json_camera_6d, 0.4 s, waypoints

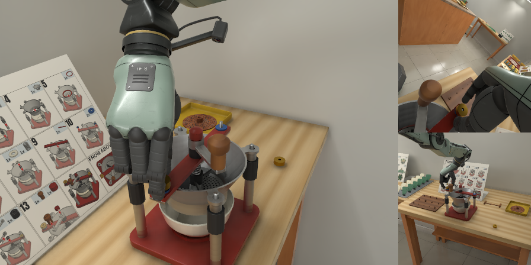R -53 62 485, 2 86 50, -8 50 -86, 18, tips 19 30 148, 20 83 150, 8 52 90, -13 48 80. Base. Camera 482, -2 -87 -50
{"arm": {"position": [-0.053, 0.062, 0.485], "rotation": [0.996, 0.026, -0.083, -0.085, 0.502, -0.861], "gripper": 0.018, "thumb": [0.019, 0.030, 0.148], "index": [0.020, 0.083, 0.150], "middle": [0.008, 0.052, 0.090], "ring": [-0.013, 0.048, 0.080]}, "base": [0.000, 0.000, 0.000]}

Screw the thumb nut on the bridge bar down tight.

{"arm": {"position": [-0.053, 0.063, 0.485], "rotation": [0.995, 0.030, -0.091, -0.094, 0.501, -0.860], "gripper": 0.010, "thumb": [0.019, 0.036, 0.148], "index": [0.021, 0.075, 0.150], "middle": [0.007, 0.052, 0.090], "ring": [-0.014, 0.048, 0.080]}, "base": [0.000, 0.000, 0.000]}
